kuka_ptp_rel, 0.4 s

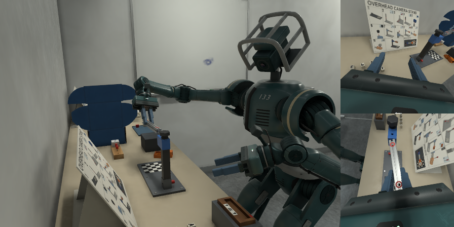R joints 88 50 -71 81 122 -80 108, 533 -183 232, 5 70 -71, 96 15 22, 19. L joints -15 55 26 133 -102 46 -9, 442 286 194, 81 -50 -30, -53 -85 0, 65. Torso joints 298. Base. Camera 802 963 526, -30 -93 -22, -95 31 -3

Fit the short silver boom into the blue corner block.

R: PTP_REL {A1 -2.40, A2 1.66, A3 -0.87, A4 2.87, A5 2.87, A6 2.05, A7 11.93}
R: GRIP(9.4)
